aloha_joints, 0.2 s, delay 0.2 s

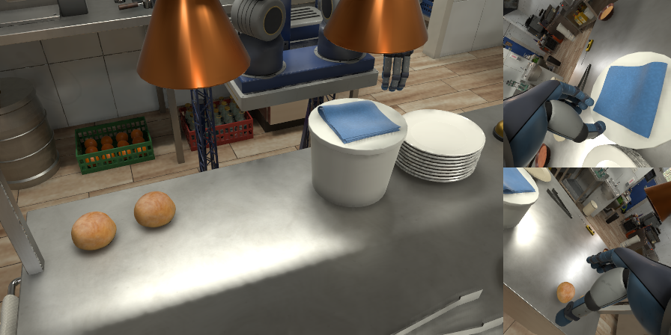R joints 65 0 8 115 41 50 -79, 499 -408 325, 0 0 -100, 100 0 0, 81, tips 13 -10 103, 18 89 104, 3 90 105, -11 90 102. L joints -3 11 12 116 19 18 -30, 660 -17 255, 0 0 -100, -88 47 0, 32, tips 13 -20 104, 18 -62 105, 3 -67 105, -10 -67 102. Torso joints 598. Camera 1358 -541 677, -75 24 -61, 33 95 -3
[-0.059, 0.192, 0.205, 2.021, 0.335, 0.320, -0.523, 0.40, 0.013, -0.020, 0.104, 0.018, -0.062, 0.105, 0.003, -0.067, 0.105, -0.010, -0.067, 0.102, 1.126, 0.006, 0.147, 2.010, 0.712, 0.867, -1.380, 1.00, 0.013, -0.010, 0.103, 0.018, 0.089, 0.104, 0.003, 0.090, 0.105, -0.011, 0.090, 0.102, 0.598]

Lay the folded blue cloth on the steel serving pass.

[-0.092, 0.365, 0.336, 1.826, 0.331, 0.383, -0.671, 0.49, 0.012, -0.013, 0.105, 0.018, -0.065, 0.105, 0.003, -0.065, 0.105, -0.011, -0.066, 0.102, 1.126, 0.006, 0.147, 2.010, 0.712, 0.868, -1.381, 1.00, 0.013, -0.010, 0.103, 0.018, 0.089, 0.104, 0.003, 0.090, 0.105, -0.011, 0.090, 0.102, 0.598]
